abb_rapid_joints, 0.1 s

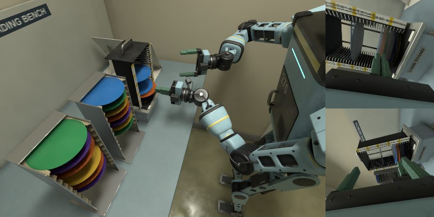R joints 75 55 -87 131 -27 -55 5, 505 -141 260, 93 37 0, 0 -1 -100, 110. L joints 35 -8 -41 87 -61 -47 -28, 595 -21 178, 100 -1 0, 0 0 -100, 2. Torso joints 499. Base. Camera 361 543 694, 24 -64 -73, -95 -31 -4
T_ROB_R: MoveAbsJ [75.2,55.2,-87.1,130.9,-27.1,-54.6,5.1], vmax, fine, tool0;
T_ROB_R: g_MoveTo 110.0;
T_ROB_L: MoveAbsJ [35.0,-8.5,-40.7,87.4,-60.8,-47.1,-27.9], vmax, fine, tool0;
T_ROB_L: g_MoveTo 2.0;
Set_torso [499.4];
Set_base [0.0,0.0,0.0];

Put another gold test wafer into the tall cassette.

T_ROB_L: MoveAbsJ [36.1,-8.7,-40.2,85.8,-60.6,-46.4,-27.4], vmax, fine, tool0;
T_ROB_L: g_MoveTo 6.0;
